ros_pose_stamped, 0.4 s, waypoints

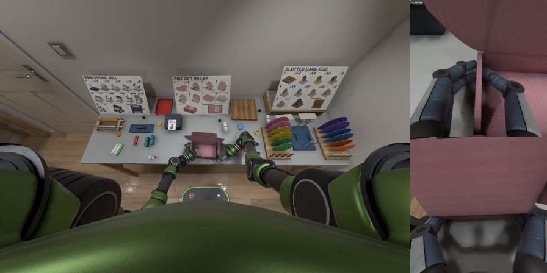R 416 -74 22, 7 87 -48, 100 -6 4, 104, tips 0 -60 146, 12 62 146, -12 61 147. L 469 94 26, 84 -7 -55, -10 -99 -3, 2, tips 0 10 144, 12 -10 145, -12 -9 145. Base. Head 0 64. Camera 90 -1 951, 43 0 -90, 0 -100 0
right_pose: {position: {x: 0.4158, y: -0.0737, z: 0.0217}, orientation: {x: -0.619, y: -0.597, z: -0.382, w: 0.338}}
right_gripper: {position: 0.1043}
right_thumb: {thumb_x: 0.0000, thumb_y: -0.0602, thumb_z: 0.1457}
right_index: {index_x: 0.0115, index_y: 0.0616, index_z: 0.1458}
right_middle: {middle_x: -0.0115, middle_y: 0.0609, middle_z: 0.1469}
left_pose: {position: {x: 0.4689, y: 0.0937, z: 0.0257}, orientation: {x: 0.877, y: -0.053, z: 0.477, w: 0.010}}
left_gripper: {position: 0.0020}
left_thumb: {thumb_x: 0.0000, thumb_y: 0.0096, thumb_z: 0.1438}
left_index: {index_x: 0.0115, index_y: -0.0101, index_z: 0.1455}
left_middle: {middle_x: -0.0115, middle_y: -0.0089, middle_z: 0.1453}
base: {forward: 0.0000, left: 0.0000, turn_left: 0.000}
head: {pan: -0.001, tilt: 1.122}

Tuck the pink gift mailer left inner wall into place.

right_pose: {position: {x: 0.4169, y: -0.0737, z: 0.0209}, orientation: {x: -0.624, y: -0.594, z: -0.380, w: 0.338}}
right_gripper: {position: 0.0893}
right_thumb: {thumb_x: 0.0000, thumb_y: -0.0514, thumb_z: 0.1463}
right_index: {index_x: 0.0115, index_y: 0.0511, index_z: 0.1468}
right_middle: {middle_x: -0.0115, middle_y: 0.0472, middle_z: 0.1482}
left_pose: {position: {x: 0.4660, y: 0.0941, z: 0.0251}, orientation: {x: 0.889, y: -0.002, z: 0.449, w: 0.091}}
left_gripper: {position: 0.0015}
left_thumb: {thumb_x: 0.0000, thumb_y: 0.0107, thumb_z: 0.1438}
left_index: {index_x: 0.0115, index_y: -0.0103, index_z: 0.1451}
left_middle: {middle_x: -0.0115, middle_y: -0.0093, middle_z: 0.1463}
base: {forward: 0.0000, left: 0.0006, turn_left: 0.000}
head: {pan: 0.000, tilt: 1.122}
